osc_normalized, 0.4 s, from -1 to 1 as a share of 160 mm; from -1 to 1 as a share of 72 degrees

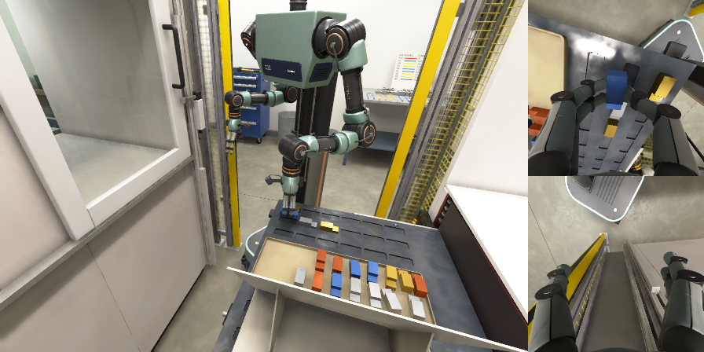R 206 -222 115, 0 0 -100, 85 52 0, 126, tips 0 -75 146, 12 74 147, -12 74 147. L 330 296 83, 1 0 -100, -70 -72 -1, 20, tips 0 18 145, 12 -18 146, -12 -20 146. Base. Camera 833 766 620, -55 -66 -51, -78 63 2

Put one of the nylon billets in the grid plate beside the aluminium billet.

[-0.002, -0.002, 0.000, 0.000, 0.000, 0.000, -1.00, 0.000, 0.000, 0.000, 0.000, 0.000, 0.000, 0.000, 0.000, 0.000, -0.105, -0.093, -0.163, 0.001, 0.004, -0.109, 0.92, 0.000, 0.000, 0.000, 0.000, 0.000, 0.000, 0.000, 0.000, 0.000, 0.000, 0.000, 0.000]
